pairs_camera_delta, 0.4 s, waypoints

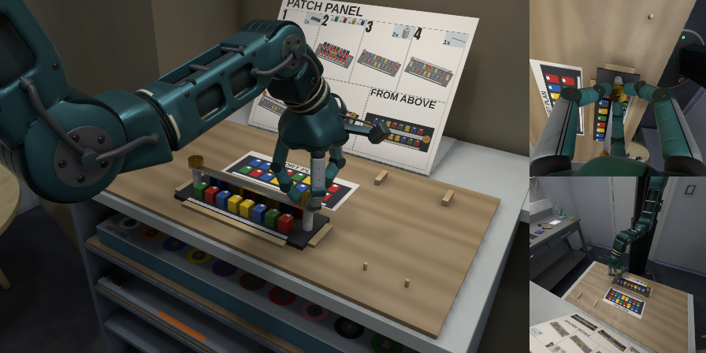R 66 29 715, 0 86 51, -81 30 -51, 20, tips 0 -18 151, 16 9 151, -16 9 151. Base. Camera 464, 0 -86 -51

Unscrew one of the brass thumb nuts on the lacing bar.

position x=+0 y=-2 z=-1 rotation rx=+0.0 ry=+6.5 rz=+3.9 thumb thumb_x=+0 thumb_y=-1 thumb_z=+0 index index_x=+1 index_y=+0 index_z=+0 middle middle_x=-1 middle_y=+0 middle_z=+0 | base forward=+0 left=+0 turn_left=+0.0
